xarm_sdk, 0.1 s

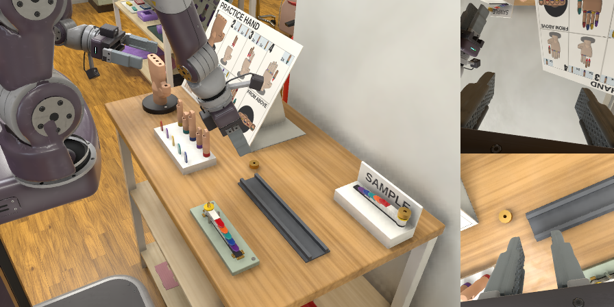R 436 -136 122, 39 -9 -92, -22 -98 0, 33. L 342 184 227, 74 -64 -18, 65 76 -3, 94. Base. Camera 44 -811 668, 38 71 -59, 88 -47 0
right.set_servo_cartesian([435.6, -135.6, 122.2, 179.8, -23.5, -12.4])
right.set_gripper_position(300)
left.set_servo_cartesian([341.7, 184.1, 227.1, -169.5, 79.2, 149.7])
left.set_gripper_position(850)
base.move(0.0, 0.0, 0.0)

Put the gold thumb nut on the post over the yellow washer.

right.set_servo_cartesian([449.0, -126.8, 122.5, 180.3, -23.6, -3.1])
left.set_servo_cartesian([341.7, 184.3, 227.1, -170.0, 79.3, 149.3])
base.move(-0.2, 0.0, 0.0)
